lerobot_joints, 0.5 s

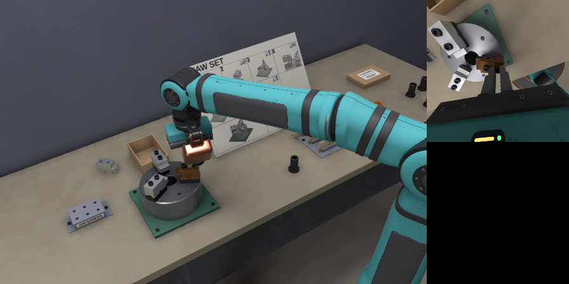R joints -8 -9 105 0 84 -141, 559 73 150, 0 0 -100, -51 -86 0, 11. Camera -68 611 858, 56 -55 -62, -74 -67 -7
{"j1.pos": -8.2, "j2.pos": -9.1, "j3.pos": 104.7, "j4.pos": 0.2, "j5.pos": 84.2, "j6.pos": -140.8, "grip.pos": 10}

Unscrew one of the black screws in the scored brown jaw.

{"j1.pos": -8.3, "j2.pos": -9.0, "j3.pos": 104.7, "j4.pos": -0.1, "j5.pos": 84.4, "j6.pos": -159.5, "grip.pos": 22}
